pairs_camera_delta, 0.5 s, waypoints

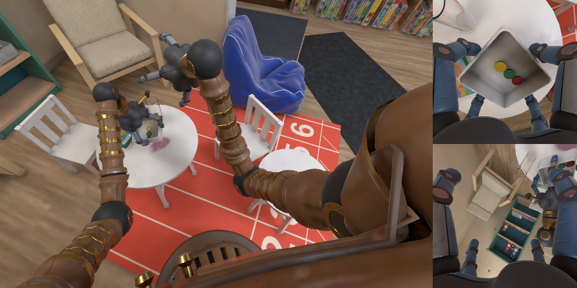R -147 -242 692, -43 -21 88, -87 35 -35, 195, tips 0 -110 179, 109 0 179, 0 109 179, -109 0 179. L -327 -76 963, 18 34 92, 98 -15 -14, 123, tips 0 71 178, 71 0 178, 0 -71 178, -72 -1 178. Camera 1419, 1 -55 -84

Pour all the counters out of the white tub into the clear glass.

R: position x=+0 y=+0 z=+0 ring ring_x=+0 ring_y=+0 ring_z=+0 | L: position x=+1 y=-93 z=-26 rotation rx=+13.6 ry=+4.8 rz=-11.5 grip=-15 thumb thumb_x=+0 thumb_y=-28 thumb_z=-5 index index_x=-41 index_y=-1 index_z=-10 middle middle_x=+0 middle_y=+41 middle_z=-10 ring ring_x=+41 ring_y=+1 ring_z=-10
